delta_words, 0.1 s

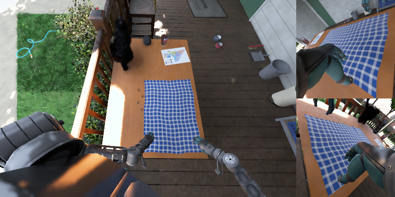R 362 833 -44, 0 100 0, -64 0 77, 60, tips 15 9 124, 21 84 125, 4 84 125, -12 85 122. L 1 837 -14, 0 100 1, -68 0 -73, 60, tips 15 -9 124, 21 -84 125, 4 -84 125, -12 -84 122. Base. Camera 925, 0 93 36, 100 0 0

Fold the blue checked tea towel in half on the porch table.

R right 29 up 1 near 7 ccw 5 open 1t500500500i500500500m500500500r500500500 L up 1 near 34 cw 2 open 1t500500500i500500500m500500500r500500500 B500500500
